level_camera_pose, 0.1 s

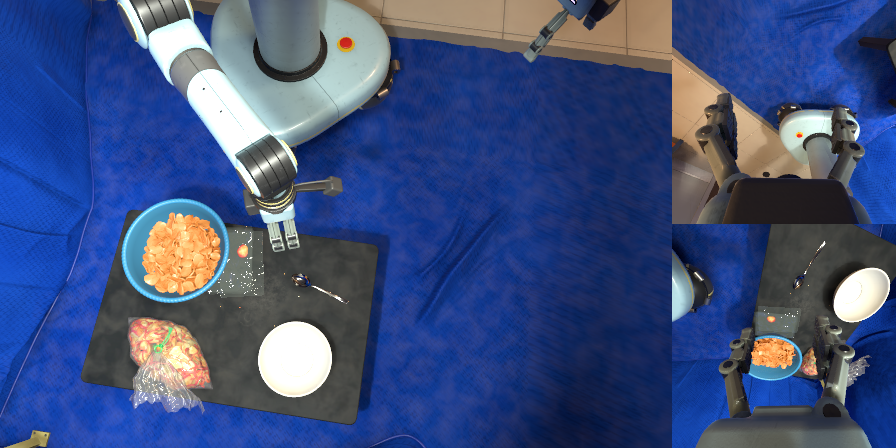R -95 873 271, 0 100 -4, 20 -4 -98, 70. L 382 757 569, 0 100 0, -80 0 -59, 104. Camera 1147, 0 96 30, 100 0 0
R476718318500600496520496402070 L596689392500600500420500441104

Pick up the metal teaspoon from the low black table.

R482719313500600497496497400070
